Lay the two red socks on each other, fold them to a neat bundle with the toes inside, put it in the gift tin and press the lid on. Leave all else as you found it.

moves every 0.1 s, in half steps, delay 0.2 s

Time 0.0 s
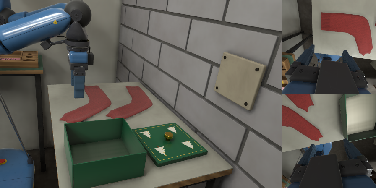C522 R454572419500600500534500406094e378537409 L432572504500600500534500406094e355534508

hold
B502498500
B507492500
B513485500
B520478500
B525472500
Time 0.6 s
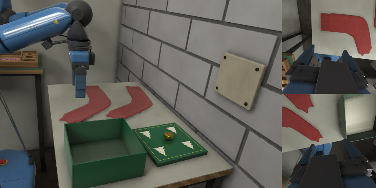C522 R457571417501600500534499406094e382537407 L435572503500600500534500406094e359534506

B530466500
B533463500
B535461500
R500500500 B535461500
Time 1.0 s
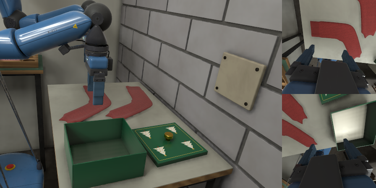C522 R475572408500600500534500406094e399537398 L453572493500600500534500406094e375534497

B535461500
B533463500
B529467500
B525472500
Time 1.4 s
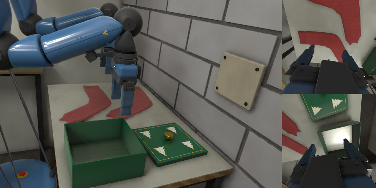C522 R495572397500600500534500406094e419537387 L473572482500600500534500406094e396534486

B520478500
B513485500
B506493500
hold
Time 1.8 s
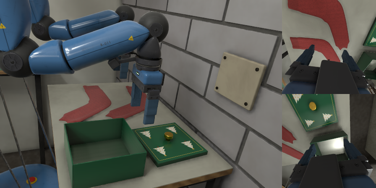C522 R507572390500600500534500406094e431537380 L485572476500600500534500406094e407534479

hold
hold
hold
hold
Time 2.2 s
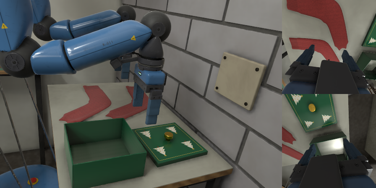C522 R507571390500600500534500406094e431537380 L485572476500600500534500406094e408534479

R498500512500506500500 L506502513500500500496
R492500527500514500496 L509502527500500500492
R486500536500518500500 L510504536
R486502542500518500492 L510506540500502500495
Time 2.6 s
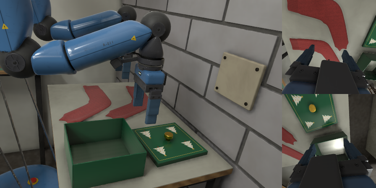C522 R506572393500600500529500404094e431537380 L486573478500600500534500406086e409534480

R486502548500520500500 L513508545
R487504551500524500497 L516510547500500500494
R486508554502526501500 L518514548
R484510560502526501495 L518518549501502498495
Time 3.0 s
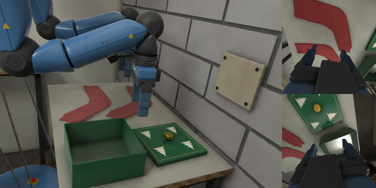C522 R503573403500600499513499401083e430537382 L489575488500600500533500406075e411533482

R483510562500528500500 L515520551
R482512564500530500496 L517522551502502501496
R481514566502530501500 L517524551
R481518566502530501495 L518528549500502500496
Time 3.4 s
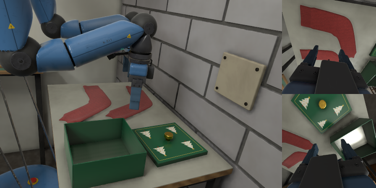C522 R499575417500600499492499400074e430537384 L493579499500600500532500405066e415532486

R481520568502532501500 L518530549
R480522569500532500493 L516530549
R481526572501532498500 L515528544
R479534573503534499495 L515530540501502498496
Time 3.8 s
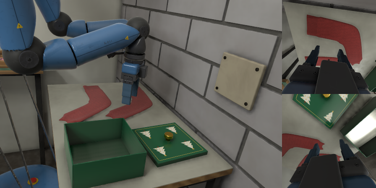C522 R495580432499600499468499405062e432537387 L497586510499600500531500405062e420530490

R477542571502534501500 L514534537
R480546565502530501500 L512536535
R485548552502524501500 L511536532
R489548541500520500500 L509536527502502501500
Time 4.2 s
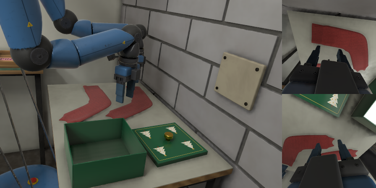C522 R491589447500600500446499416057e434536392 L500593519500600500530500405058e424527494

R493548529500514500500 L509534523
R495548519503508499503 L507532520501502498503
R497546514503506499500 L506530517
R497542507 L506526513
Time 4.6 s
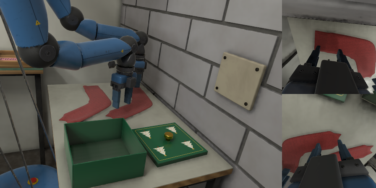C522 R489600454500600500437500423057e435535396 L502601524500600500529500404058e429524497

R499524504 L503516508500500500495
R499506502500500500496
hold
L498498499500500500505
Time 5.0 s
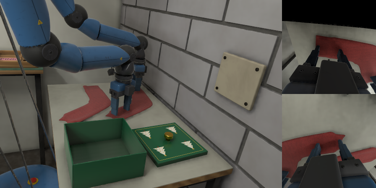C522 R489605456500600500435500424060e436535397 L503605526500600500529500404061e432521499

R498500499500500500505
hold
hold
hold
R500502500 L500502500
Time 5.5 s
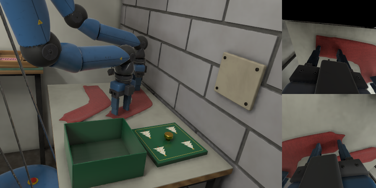C522 R488605456500600500435500424055e436535397 L503605526500600500529500404056e432522499

R500506500 L500506500
R500508500 L500510500
R500510500 L500512500
R500510500 L500510500
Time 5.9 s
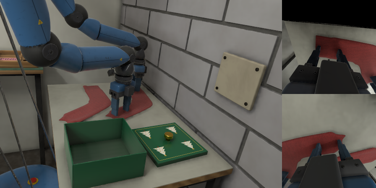C522 R488607456500600500435500424055e436535397 L503607526500600500529500404056e432521499

R500508500 L500506500
R500506500 L500506500
L500506500
R500506500
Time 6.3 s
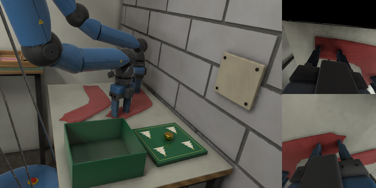C522 R489608456500600500435500424055e436534397 L503608526500600500529500404056e433520499

L500506500
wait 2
R500506500500500500494 L501508498500500500493
R502506501 L501508496
R503504503499500502490 L500506494500500500490
R504506506 L500506494499500502495
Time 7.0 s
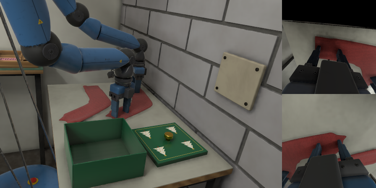C522 R489608456500600500435500424055e436534397 L503608526500600500529500404054e434520499

R504506506500500500490 L501508492499500502492
R503506503500500500493 L499508491
R503506503500500500490 L499506491500500500495
R505506504 L499506491
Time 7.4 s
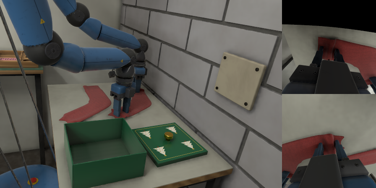C522 R490608457500600500435500424038e438534398 L504608525500600500529500404038e434520499

R505506504499500502496 L501508492499500502495
R505506504 L501508492
R505506504500500500494 L500508494500500500494
R505506504 L498506493
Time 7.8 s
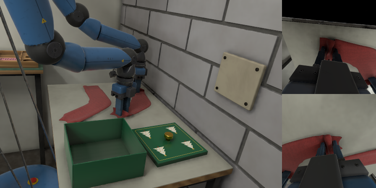C522 R490608458500600500435500424027e439533400 L504608523500600501529501404028e434520498

R503506503500500500495 L498506493499500502494
R505506504 L499508491
R505506504499500502494 L501508492500500500495
R505506504 L501506492
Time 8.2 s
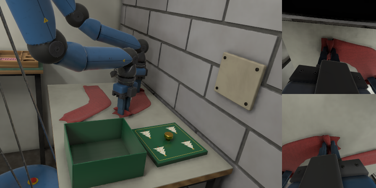C522 R491608459500600501435500424016e439533400 L504608522500600501529501404016e434520498

R503506503498500499497 L500506494497500501496
R505506504 L501508492
R503506503500500500495 L500508494500500500500
hold
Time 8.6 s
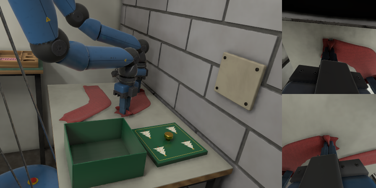C522 R492608460500600500435500424006e441532402 L504608521500600500529500404006e434520497

R500506500 L497506497
hold
L499508497
hold
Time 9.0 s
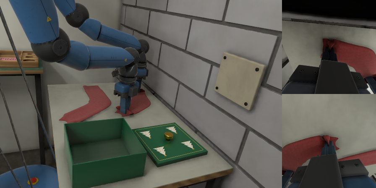C522 R493608460500600500435500424004e441532402 L505608520500600501529501404006e434521497

hold
L499506497
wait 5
L498508499
hold
hold
R500508500 L499506497
hold
hold
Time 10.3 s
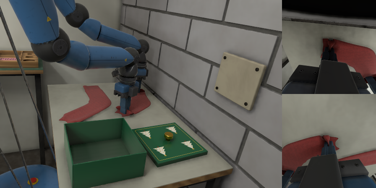C522 R493608460500600500435500424004e441532402 L505608520500600501529501404006e434521497

R499506497 L498508499
hold
hold
L498506499
R499508497
hold
hold
R499506497
L498508499
hold
R499508497
L498506499
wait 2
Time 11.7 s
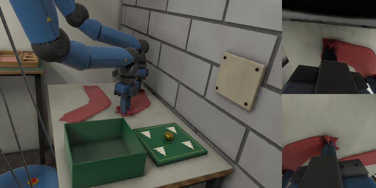C522 R493608461500600501435501424004e441532402 L505608520500600501529500404006e434521497

R499506497
L498508499
hold
R499508497
L498506499
hold
hold
R499506497
L498508499
hold
R499508497 L498506499
hold
hold
hold
R499506497 L498508499
hold
hold
R499508497 L498506499
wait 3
R499506497
hold
L498508499
hold
hold
R499498497 L498496499
R499488497 L499484497499500502500
R498476499 L499474497
R498470499 L496468499500500500495
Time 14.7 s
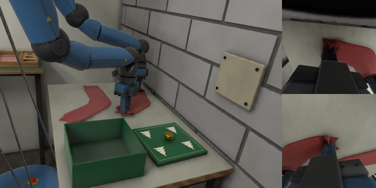C522 R493608460500600500435500424004e440533402 L504607520500600500529500404006e433522496

R496468499 L494464498500498500500
R496466499499498502500 L495462496
R496466499 L493462495
R497466497497498501500 L493462497499498502500
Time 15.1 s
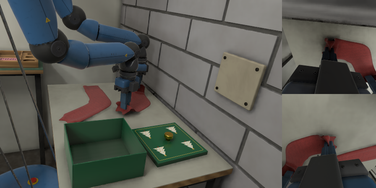C522 R492601460500600500435500424004e439533401 L504600520500600500530500405004e429524495

R495464496498498499500 L489460496499496502500
R492462493500496500500 L481460493500494500500
R485460488500494500500 L473458487500494500500
R482458487500494500500 L465460485500494500500
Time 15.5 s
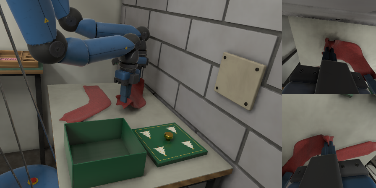C522 R491593460500600500437500422004e438534399 L502591519499600500532500405004e425526494

R478462485499494502500 L463466484500494500500
R475466482499494502500 L461474483499494502500
R475474482500494500500 L463482484499494502500
R475482482498494499500 L463488484500494500500
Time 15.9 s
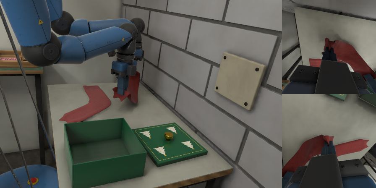C522 R487584456499600500441500420004e435535396 L494583516500600500536500407004e417531491

R475484482497494501500 L461488483500494500500
R471486480499494502500 L461488483
R471488480 L464492482500496500500
R471492480500496500500 L464494482
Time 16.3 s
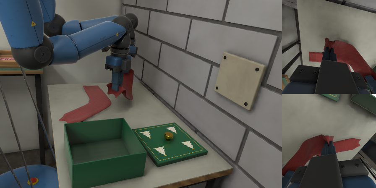C522 R481580452499600499444499417004e431536392 L486580512500600500540500408004e409534488

R473494481500496500500 L467496485499496502500
R476496480500496500500 L469496486499496502500
R479498483500496500500 L473498487
R482498487 L476500489500498500500
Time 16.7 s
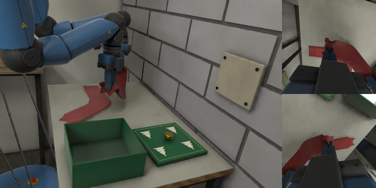C522 R475578448500600500446500416004e426537387 L478579508500600500542500409004e403536486

R488500491 L487498495
R497500497499498502500
L500500500
hold
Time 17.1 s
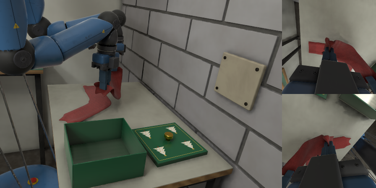C522 R472578445500600500448500415004e424538384 L474578507500600500543500410004e399536485

hold
hold
hold
R496506500 L496506500
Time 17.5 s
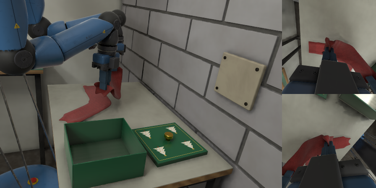C522 R472578445499600500448499414004e425538385 L474578507500600500543500410004e399536485

R491512501 L493512502
R489516502501500498500 L489516502500498500500
R489518502 L489518502
R487520501 L487520501
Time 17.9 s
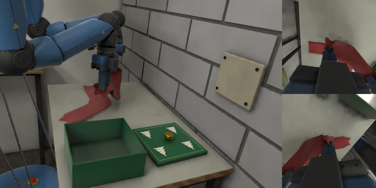C522 R471580446499600500448499414004e424538383 L473580507500600500543500410004e398537484

R484520502 L485520501
R482522502 L485520501
R482524502 L483522500
R480524501 L480524501
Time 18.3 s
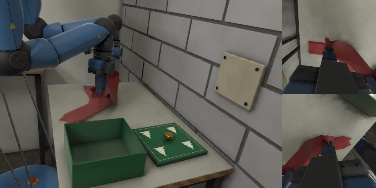C522 R468584446500600500448500415004e422538382 L470584507500600500544500410004e394537483

R480524503 L478524502
R478524502 L476524502
R476524502 L477522500
R477524500 L477524500
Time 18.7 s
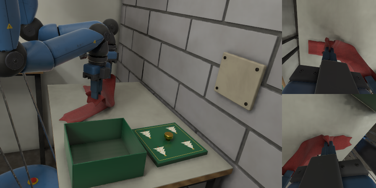C522 R463590447500600500448500415004e420538379 L466590507500600500544500410004e390538482

R477526500 L477526500
R478526500 L478526500
R480524501 L480526501
R480524501 L482526502
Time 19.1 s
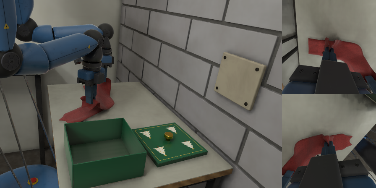C522 R458596447500600500448500415004e419538377 L461596507500600500544500410004e385538481

R481524499 L481526499
R485524499 L483522500
R485522499 L485520501
R487520501 L487520499
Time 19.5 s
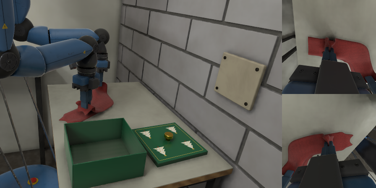C522 R454601447500600500448500415004e418538376 L456601507499600500544500410004e382538479

R489518502 L489518500
R491516501 L491516501
R492514499 L491514501
hold
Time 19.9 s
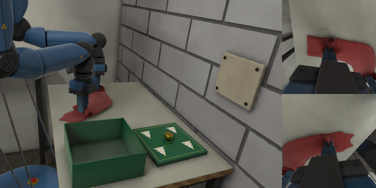C522 R452605447500600500448500415004e418538375 L454605508500600500544500410004e380538479

hold
hold
L500502500
hold
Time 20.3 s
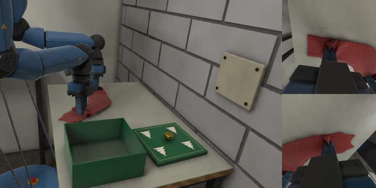C522 R451607447500600500448500415004e418538375 L453607508500600500544500410004e380538479

R497500501 L496500499
R496502500 L494500500
R496502500 L496502500
hold
R500502500
R500502500498500499514 L500500500500500500514
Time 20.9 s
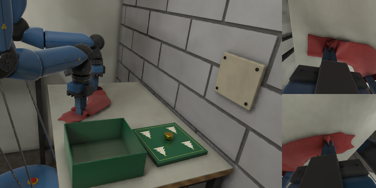C522 R450607447500600500448500415004e418538375 L452607508500600500544500410004e379538478

R499500497499500497507 L499500504500500500507
R496500494500500500513 L496502505500500500513
R494502493 L495502507
R496500494500500500506 L495500507500500500517
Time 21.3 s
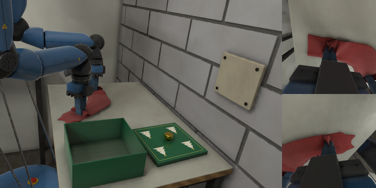C522 R450607447501600499448500415010e418538374 L452607508500600500544500410004e379538478

R496500494 L497498507
R497500492500500500512 L497500507500500500515
R497500492 L498500506
R496500494500500500507 L498500506502500501507
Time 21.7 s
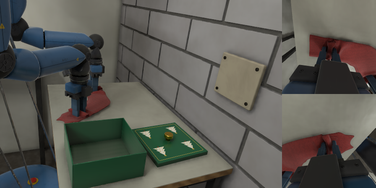C522 R449607445500600499448500415029e417538373 L451607510500600500544500410029e379538478

R496500494 L497500507
R496500494500500500506 L497500507500500500506
R496502494 L495500507
R496502494500500500507 L495502507500500500507
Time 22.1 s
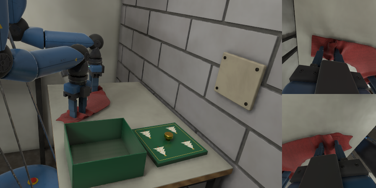C522 R448607444500600500448500415042e417538371 L451607511499600500544500410043e379538478

R497500492 L498502506
R497500492500500500507 L498502506500500500506
R497502492 L497502507
R498502495 L495500507
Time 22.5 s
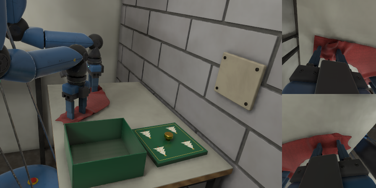C522 R447607442501600500448500415056e416537369 L450607512500600500544500410056e379538478

R497500497500500500497
L499502502
R500502500500500500509
hold
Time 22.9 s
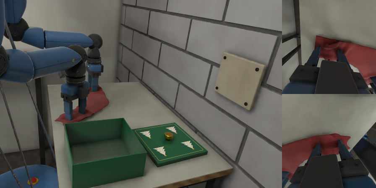C522 R447607442501600500448500415056e416537369 L449607513500600500544500410056e379538478

hold
hold
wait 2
R501494498
R499488497499498502497
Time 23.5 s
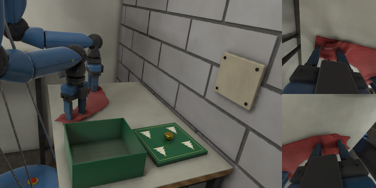C522 R447608442501600500448500415055e416537369 L449608514500600500544500410056e379538478

R497488497
R497490497500500500500
R493494495503500497507
R491496496508500497504
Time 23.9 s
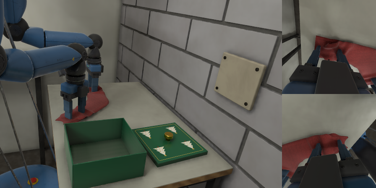C522 R446606441500600500449500414055e415537368 L449608514500600500544500410056e379538478

R489498494508500497500
R488500493505500498505
R489504494
R493508495
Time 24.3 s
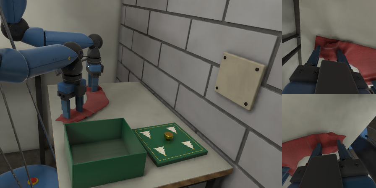C522 R445605440502600504449504414052e414537364 L449608514500600500544500410056e379538478

R497506497
hold
hold
hold
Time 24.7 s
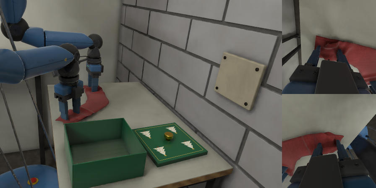C522 R443606439503600505449505414047e414536362 L449608514500600500544500410056e379538478

R500504500
R500508500
R499510502
R501510503
R502508501
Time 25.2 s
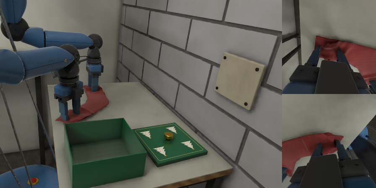C522 R443607439502600505449505414047e414536362 L449608514500600500544500410056e379538478

R500508500
hold
R501506498
hold
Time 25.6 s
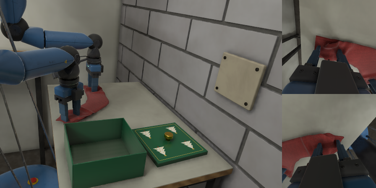C522 R443608439502600505449505414047e414536363 L449608513500600500544500410056e379538478

R500504500501500498495
R502504501
R503506503501500498490
R502506505
R502504505500500500494
